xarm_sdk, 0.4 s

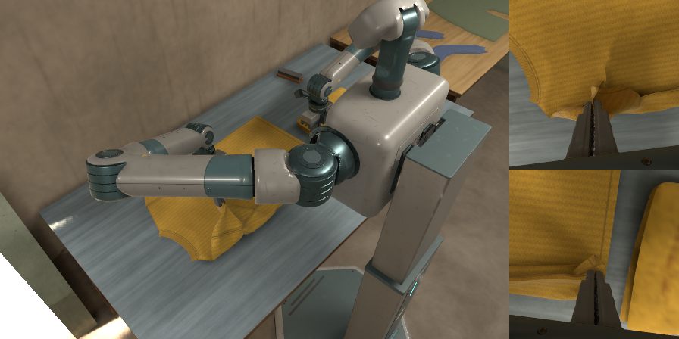R 397 -260 70, 0 0 -100, -5 -100 0, 2. L 422 221 129, -22 1 -98, -3 -100 0, 3. Base. Camera -262 748 1185, 48 -49 -73, -74 -68 -3
right.set_servo_cartesian([396.9, -259.6, 69.6, 179.8, 0.1, -2.8])
right.set_gripper_position(13)
left.set_servo_cartesian([421.9, 220.9, 129.1, -179.8, 12.5, -1.7])
left.set_gripper_position(20)
base.move(0.0, 0.0, 0.0)

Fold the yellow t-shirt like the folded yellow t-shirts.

right.set_servo_cartesian([413.2, -261.3, 53.9, 180.1, -0.3, -3.2])
right.set_gripper_position(0)
left.set_servo_cartesian([465.1, 223.5, 91.2, -179.8, 6.1, -2.4])
left.set_gripper_position(23)
base.move(0.2, 0.0, 0.0)
